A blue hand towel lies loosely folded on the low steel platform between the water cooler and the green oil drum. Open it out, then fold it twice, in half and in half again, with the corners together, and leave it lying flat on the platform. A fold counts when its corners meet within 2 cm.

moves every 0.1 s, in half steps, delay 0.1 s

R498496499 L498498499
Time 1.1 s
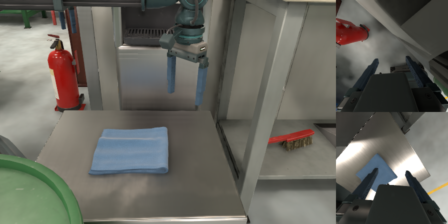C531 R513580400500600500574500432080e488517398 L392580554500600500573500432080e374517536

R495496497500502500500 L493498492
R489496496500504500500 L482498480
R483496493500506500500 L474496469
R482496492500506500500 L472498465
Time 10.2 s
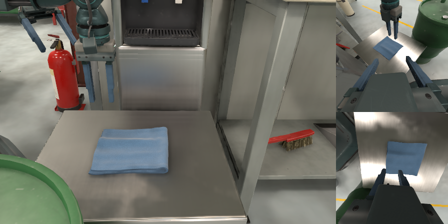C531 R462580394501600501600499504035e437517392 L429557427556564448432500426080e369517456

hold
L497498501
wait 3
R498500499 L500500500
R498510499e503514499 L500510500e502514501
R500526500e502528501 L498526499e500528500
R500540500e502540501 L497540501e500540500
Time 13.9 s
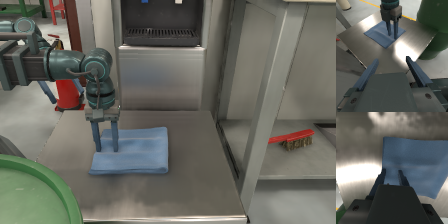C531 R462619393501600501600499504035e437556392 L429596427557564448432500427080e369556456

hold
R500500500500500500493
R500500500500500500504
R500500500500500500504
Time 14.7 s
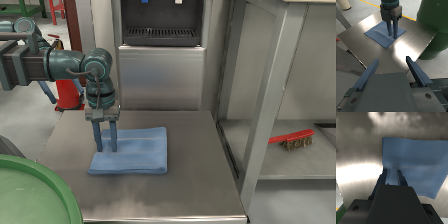C531 R462619393501600501600499504025e437556392 L429596427557564448432500426080e369556456

R500500500500500500514
R500500500500500500495
hold
R500500500500500500493
R500500500500500500490
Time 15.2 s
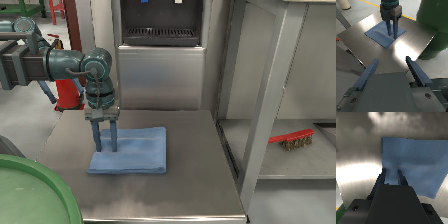C531 R462619393501600501600499504029e437556392 L429596427557564448432500426080e369556456

hold
hold
R502500501500500500496
hold
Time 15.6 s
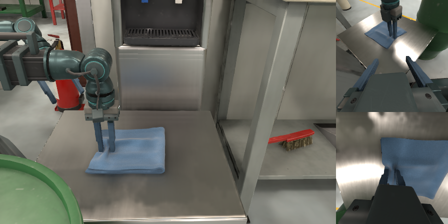C531 R462619393501600500600499504021e437556392 L429596427557564448432500426080e369556456

hold
R500500500500500500492
R500500500500500500492
hold
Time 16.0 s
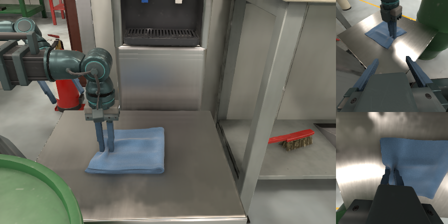C531 R462619393500600500600500504011e437556392 L429596427557564448432500426080e369556456

R502500501500500500496
hold
hold
hold
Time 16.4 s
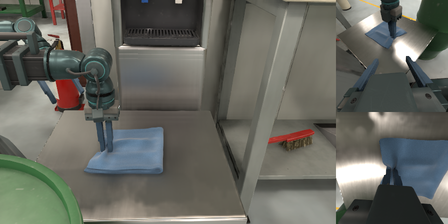C531 R462619393500600500600500504009e437556392 L429596427557564448432500426080e369556456

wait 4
R496500500
R490500501501500503500
R481498501501500505500
R477498500500500507500
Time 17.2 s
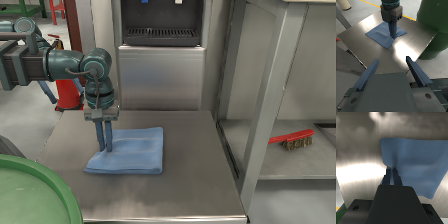C531 R460619394499600501600501504009e436556392 L429596428557564448432500426080e369556456

R473498498500500507500
R470498499499500509500
R469498498499500509500
R470498499499500509500
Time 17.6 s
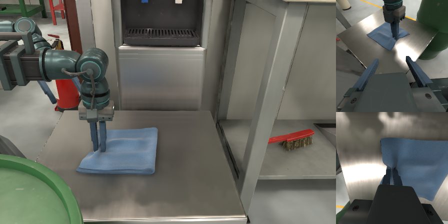C531 R456619393495600500600505504009e434556392 L429596427556564448432500426080e369556456

R470498499499500509500
R470498499499500509500
R472498500499500509500
R475498499499500509500
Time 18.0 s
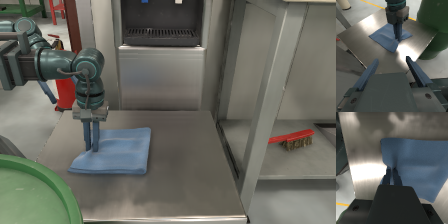C531 R450618393490599500599510504009e432556392 L429596427556564448432500426080e369556456

R478498499
R482498499499500506500
R488498500500500504500
hold
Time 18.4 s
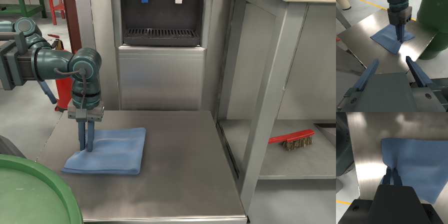C531 R447618393488599500599512504008e431556392 L429596427556564448432500426080e369556456

R496498500
hold
hold
R497488501e503490499 L498488499e500490500
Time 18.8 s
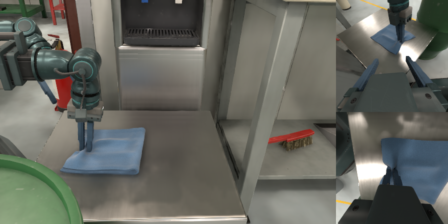C531 R447618393487599500599512504008e430556391 L429596427556564448432500426080e369556456

R497472501e503474499 L498472499e500474500
R497456501e503460499 L498456499e499460502
R498450499e503454499 L499450502e502454501
R500456500e503460499 L499458502e502460501
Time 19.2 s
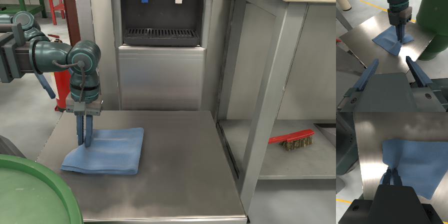C531 R447610393487599500599513504008e430549392 L429588427556564448432500426080e369549456

R500474500e503478499 L500476500e502478501
hold
hold
hold
hold
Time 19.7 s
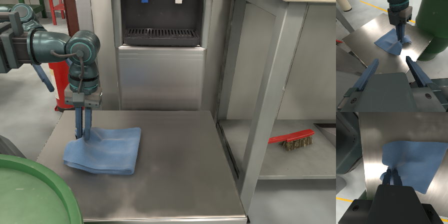C531 R447608393487599500599513504008e431546392 L429586427556564448432500427080e369546456

R498498499500500500505
hold
hold
R499498502
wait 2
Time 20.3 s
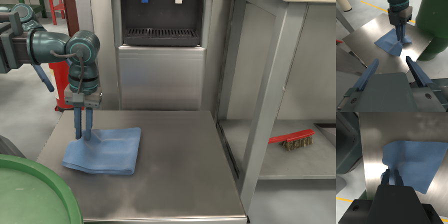C531 R447608393487599500599513504013e430546392 L429586427556564448432500427080e369546456

hold
hold
hold
R500498500500500500503
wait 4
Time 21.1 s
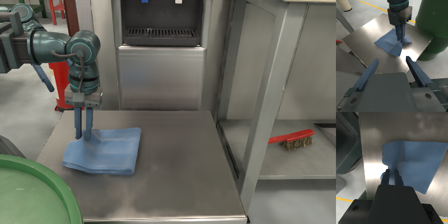C531 R447608393487599500599513504016e431546392 L429586427556564448432500427080e369546456

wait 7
R497498501500500500494
hold
hold
hold
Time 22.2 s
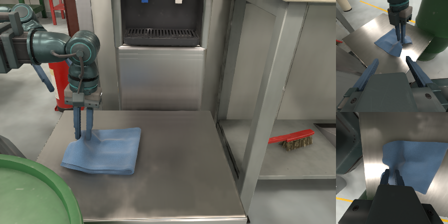C531 R447608393487599500599513504011e430546392 L429586427556564448432500427080e369546456

hold
hold
R500498500500500500497
R500498500500500500506
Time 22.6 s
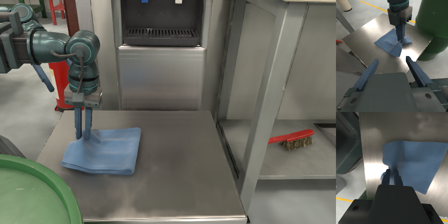C531 R447608393487599500599513504009e430546392 L429586427556564448432500427080e369546456

R500498500500500500504
R498498499
hold
hold
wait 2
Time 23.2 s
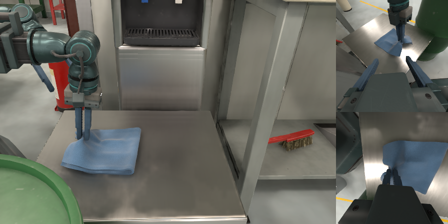C531 R447608393487599500599513504008e430546391 L429586427556564448432500427080e369546456

R500498500500500500490
hold
hold
hold
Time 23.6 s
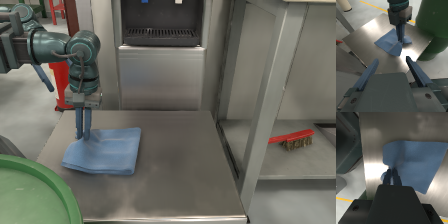C531 R447608393486599500599514504007e431546391 L429586427556564448432500427080e369546456

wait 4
R499492502e500494500 L497490501e499494502
R499476502e500480500 L497476501e499480502
R498460499e500464500 L500460500e499464502
R498448499e500456500 L500448500e501456503
R500448500e500454500 L498448499e499454502
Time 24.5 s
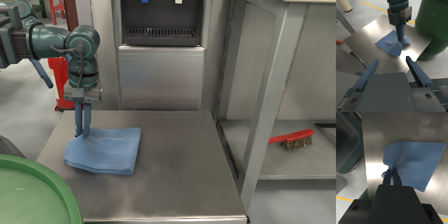C531 R447602393486599500599514504007e431539391 L429580427557564448432500427080e369539456

R499454502e500458500 L497456501e500458500
R499470502e498472499 L500472500e502472501
L500488500
hold
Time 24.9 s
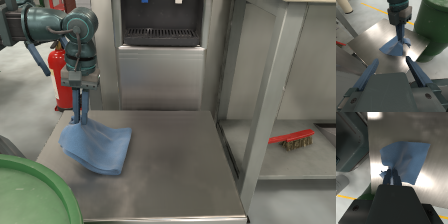C531 R447596393486599500599514504007e431533392 L429574427556564448432500426080e369533456

R498500499
hold
hold
hold
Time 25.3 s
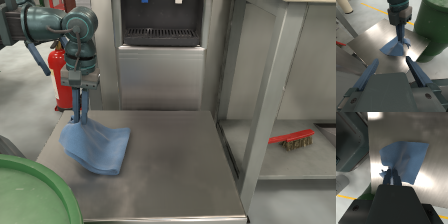C531 R447596393486599500599514504007e431533392 L429574427556564448432500426080e369533456

hold
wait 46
R500498500500500500514
R500498500500500500504
hold
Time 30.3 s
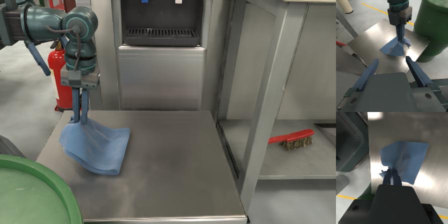C531 R447596393486599500599514504007e431533391 L429574427556564448432500426080e369533456

hold
hold
R498498499500500500497
hold
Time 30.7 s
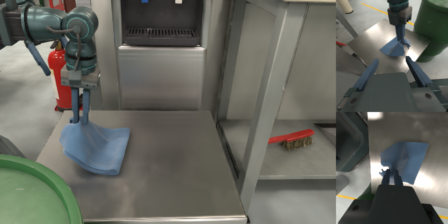C531 R447596393486599500599514504009e431533391 L429574427556564448432500426080e369533456

hold
R499498502
hold
hold
